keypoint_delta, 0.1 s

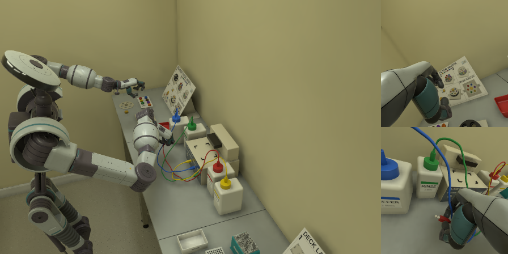R -166 1289 1694, -7 98 17, 96 12 -27, 2, tips 24 41 133, 27 71 134, 8 56 78. L -359 1150 2118, 46 83 31, -69 56 -46, 16, tips 24 -33 133, 26 -84 135, 9 -54 93. Base. Camera 1394, 0 56 83, 100 0 0

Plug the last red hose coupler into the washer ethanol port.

R502497486506500503496500500t504519491i503484491m500500500 L500500500497503498503498502t500500500i500500500m500500500
